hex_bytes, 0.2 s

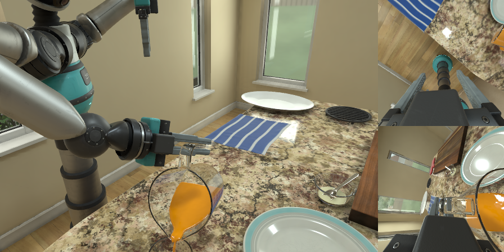R 21 265 471, 79 38 49, -17 89 -43, 10. L -127 123 805, 0 100 0, 12 0 -99, 80. Camera 488, -1 42 91, 100 3 0

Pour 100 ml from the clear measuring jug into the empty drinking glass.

800800800800800800FFF800800800800800800000
